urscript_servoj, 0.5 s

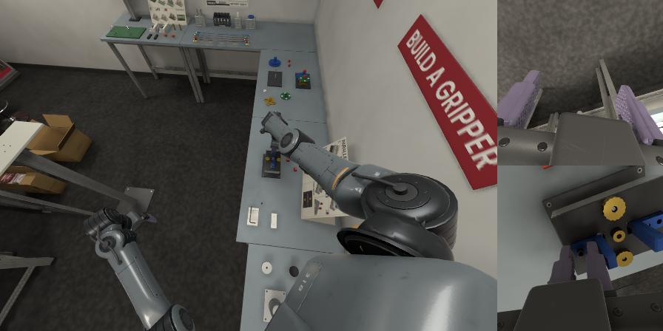R joints 47 21 65 19 60 -49 45, 428 -572 973, -7 10 -99, -42 90 12, 18. L joints 28 -4 -7 70 0 -99 7, 587 174 1116, 0 0 -100, 0 -100 0, 94. Torso joints 738. Base. Camera 200 -49 1851, 29 -35 -89, -77 -64 0
servoj([0.8169, 0.3595, 1.1401, 0.3339, 1.0516, -0.8590, 0.7812]) # right
rq_move(205) # right
servoj([0.4968, -0.0631, -0.1171, 1.2294, 0.0045, -1.7300, 0.1286]) # left
rq_move(0) # left
set_torso([0.738])
set_base([0.000, 0.000, 0.0000])

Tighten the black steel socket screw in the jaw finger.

servoj([0.8027, 0.3546, 1.0629, 0.3579, 1.0421, -0.9374, 0.4588]) # right
rq_move(213) # right
set_base([0.000, 0.000, -0.0001])
